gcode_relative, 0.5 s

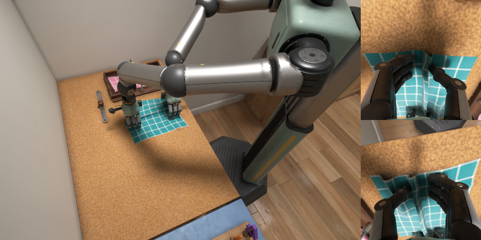R 477 70 18, 0 1 -100, -57 82 0, 37, tips 0 -28 145, 23 25 146, 0 26 147, -23 25 147. L 638 201 18, 0 1 -100, 57 -82 -1, 34, tips 0 26 145, 23 -23 146, 0 -26 147, -23 -25 147. Base. Camera 310 762 903, 10 -58 -81, -96 -26 7

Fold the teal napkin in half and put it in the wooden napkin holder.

T1 G91 G1 X4.6 Y-6.3 Z0.3 A-0.6 B-0.2 C0.0 S38.0
T1 M100 (thumb) 0.0 -5.0 0.2
T1 M100 (index) 0.0 -4.7 0.1
T1 M100 (middle) 0.0 4.7 0.4
T1 M100 (ring) 0.0 -4.6 0.1
T2 G91 G1 X4.3 Y-5.7 Z-0.6 A-0.6 B-0.1 C0.0 S15.6
T2 M100 (thumb) 0.0 -5.2 0.1
T2 M100 (index) 0.0 0.0 0.3
T2 M100 (middle) 0.0 -3.9 0.3
T2 M100 (ring) 0.0 -3.0 0.3
M100 (base) -0.1 0.1 0.0
